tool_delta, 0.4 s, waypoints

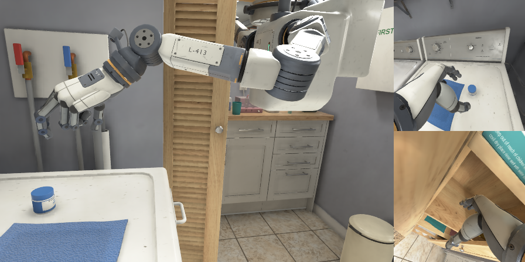R -181 -21 1098, 0 100 0, -98 0 -19, 96, tips 15 -12 123, 21 106 124, 4 106 125, -13 107 122, -28 104 102. L -243 130 465, -35 90 28, 73 8 67, 71, tips 15 -4 124, 24 -90 125, 6 -90 125, -10 -40 66, -21 -39 59. Camera 1256, 1 26 96, 100 -4 0

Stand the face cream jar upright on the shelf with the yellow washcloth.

R500500500 L488462572512515483499t500500500i500500501m500500500r500500500l500500500
